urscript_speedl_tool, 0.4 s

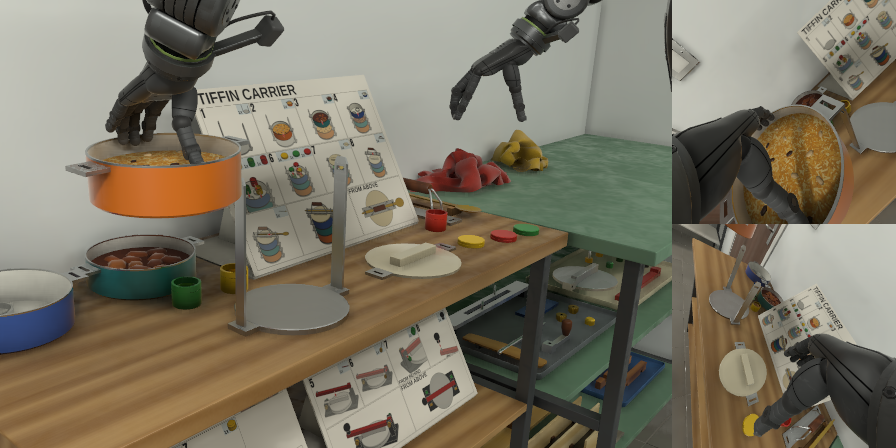R 243 172 1159, 0 100 0, -100 0 3, 81, tips 13 -10 103, 18 89 104, 3 89 105, -11 90 102, -24 88 86. L -161 171 764, 6 100 6, 65 1 -76, 81, tips 4 23 94, 18 -110 89, 3 -111 91, -11 -111 88, -26 -105 70. Base. Camera 414, 1 29 96, 100 -3 0

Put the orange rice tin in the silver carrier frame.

speedl(in_tool([0.000, 0.000, 0.000, 0.00, 0.00, 0.00]), a=5) # right
rq_move(0) # right
set_thumb([0.000, 0.000, 0.000]) # right
set_index([0.000, 0.000, 0.000]) # right
set_middle([0.000, 0.000, 0.000]) # right
set_ring([0.000, 0.000, 0.000]) # right
set_little([0.000, 0.000, 0.000]) # right
speedl(in_tool([0.084, -0.024, -0.012, 0.00, 0.00, 0.01]), a=5) # left
rq_move(0) # left
set_thumb([0.000, 0.000, 0.000]) # left
set_index([0.001, 0.002, 0.004]) # left
set_middle([0.000, 0.000, 0.000]) # left
set_ring([0.000, 0.000, 0.000]) # left
set_little([0.000, 0.000, 0.000]) # left
set_base([0.000, 0.000, 0.000])
